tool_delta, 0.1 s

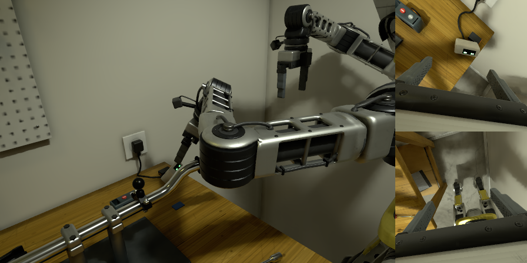R 284 193 782, 0 100 0, 76 0 65, 110. L -50 333 691, -43 87 25, 39 -7 92, 110. Camera 1370, -2 37 93, 100 6 0

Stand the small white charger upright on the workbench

R500500500 L495514520503507498500
